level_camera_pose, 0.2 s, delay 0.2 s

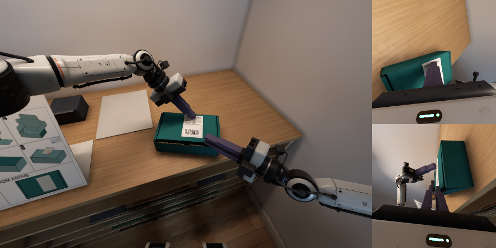R 77 394 277, -79 11 60, -1 98 -19, 10. L 25 404 402, 62 78 -7, 78 -62 -8, 0. Base. Head 0 49. Camera 496, 0 75 66, 100 0 0
R519598319421511560499598481010 L506601351562578493578438492000 B500500500 E500500

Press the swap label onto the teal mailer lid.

R533592315421510560498598481050 L506600351561579489579439497000
